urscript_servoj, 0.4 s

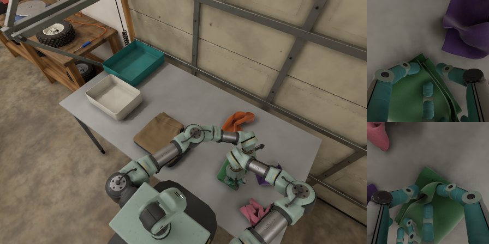R joints 97 22 -112 108 -120 95 146, 451 -117 871, 1 -17 -98, 0 98 -17, 33, tips 0 -25 147, 21 12 146, -21 12 146. L joints 88 -8 -108 49 -92 76 -58, 576 -132 853, -1 -24 -97, 0 -97 24, 33, tips 0 24 147, 21 -12 147, -21 -12 146. Torso joints 346. Base. Camera 1 -114 1959, 45 33 -83, 59 -81 0
servoj([1.6986, 0.3926, -1.9585, 1.8854, -2.0925, 1.6591, 2.5499]) # right
rq_move(196) # right
set_thumb([0.000, -0.025, 0.147]) # right
set_index([0.021, 0.012, 0.146]) # right
set_middle([-0.021, 0.012, 0.146]) # right
servoj([1.5355, -0.1475, -1.8796, 0.8507, -1.6123, 1.3213, -1.0169]) # left
rq_move(197) # left
set_thumb([0.000, 0.024, 0.147]) # left
set_index([0.021, -0.012, 0.147]) # left
set_middle([-0.021, -0.012, 0.146]) # left
set_torso([0.346])
set_base([0.000, 0.000, 0.0000])

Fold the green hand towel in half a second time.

servoj([1.6980, 0.3943, -1.9591, 1.8866, -2.0934, 1.6586, 2.5498]) # right
rq_move(195) # right
set_index([0.021, 0.013, 0.146]) # right
set_middle([-0.021, 0.013, 0.147]) # right
servoj([1.5297, -0.1535, -1.8804, 0.8393, -1.6126, 1.3196, -1.0216]) # left
set_thumb([0.000, 0.025, 0.147]) # left
set_middle([-0.021, -0.013, 0.147]) # left
